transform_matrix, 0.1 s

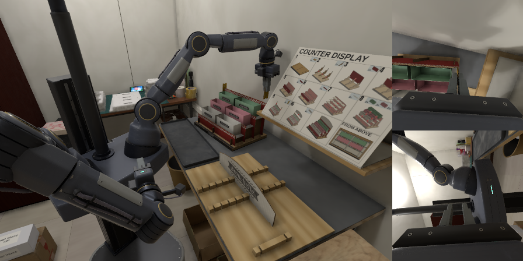R 278 3 190, -89 45 0, 0 0 -100, 22. L 366 698 286, 5 15 -99, 95 -32 0, 3. Base. Camera 759 -250 585, -60 64 -47, 74 67 -4
right matrix: 0.455 -0.002 -0.891 0.278 0.891 -0.002 0.455 0.003 -0.003 -1.000 0.001 0.190; gripper: 0.022
left matrix: 0.312 0.949 0.051 0.366 0.937 -0.316 0.150 0.698 0.158 0.001 -0.987 0.286; gripper: 0.003
base: 0.000 0.000 0.000

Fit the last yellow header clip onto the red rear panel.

right matrix: 0.454 -0.003 -0.891 0.278 0.891 -0.001 0.454 0.002 -0.002 -1.000 0.002 0.191
left matrix: 0.295 0.954 0.050 0.363 0.939 -0.299 0.169 0.707 0.176 -0.003 -0.984 0.273; gripper: 0.000
